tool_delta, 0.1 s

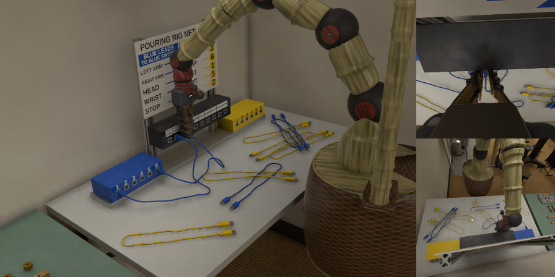R -114 712 1499, 1 100 0, 65 -1 76, 14. Base. Camera 864, -2 44 90, 100 6 0

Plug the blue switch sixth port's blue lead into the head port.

R513499500500504500495 B500500500
